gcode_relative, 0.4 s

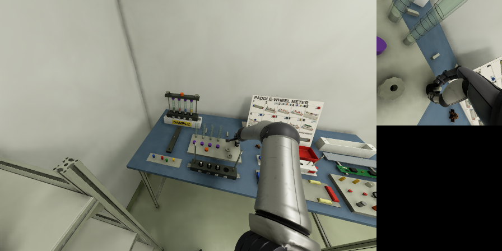R 508 -559 888, -10 -15 -98, 84 -54 0, 21, tips 13 23 104, 20 55 105, 5 56 105, -9 34 54. Base. Head -24 40. Camera 129 -38 1509, 70 -31 -64, -41 -91 0

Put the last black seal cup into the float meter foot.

G91 G1 X-3.1 Y4.9 Z16.7 A0.0 B0.0 C0.0 S5.6
M100 (thumb) 0.4 1.6 -0.4
M100 (index) 0.2 -2.5 -0.3
M100 (middle) -0.8 -1.5 -0.1
M100 (ring) 0.0 0.1 -3.0
